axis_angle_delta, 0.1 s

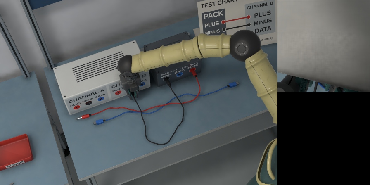R 856 -17 61, 4 -2 -100, -39 -92 0, 14. Camera -40 609 1850, 42 -31 -85, -68 -73 -7

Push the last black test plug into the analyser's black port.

position: 0.8 -0.3 0.1; rotation: -0.07 -0.89 0.45 0.8; gripper: 0.0
